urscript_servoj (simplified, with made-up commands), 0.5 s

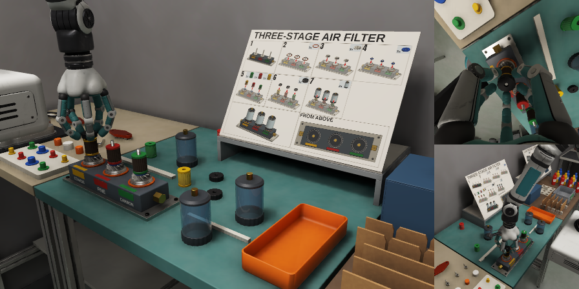R joints -27 21 135 0 23 109, 383 167 129, 0 0 -100, 13 -99 0, 42, tips 0 -29 147, 27 -8 146, 17 23 147, -17 23 146, -27 -9 146. Torso joints 805. Base. Camera -79 -615 391, 72 61 -33, 64 -77 -3
servoj([-0.4740, 0.3720, 2.3596, 0.0058, 0.4087, 1.9085])
rq_move(188)
set_thumb([0.000, -0.029, 0.147])
set_index([0.027, -0.008, 0.146])
set_middle([0.017, 0.023, 0.147])
set_ring([-0.017, 0.023, 0.146])
set_little([-0.027, -0.009, 0.146])
set_torso([0.805])
set_base([0.000, 0.000, 0.0000])

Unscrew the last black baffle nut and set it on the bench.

servoj([-0.4738, 0.3720, 2.3571, 0.0048, 0.4118, 1.8550])
rq_move(206)
set_thumb([0.000, -0.022, 0.147])
set_index([0.023, -0.007, 0.147])
set_middle([0.014, 0.019, 0.147])
set_ring([-0.013, 0.017, 0.147])
set_little([-0.020, -0.007, 0.147])
set_base([0.000, 0.000, 0.0005])
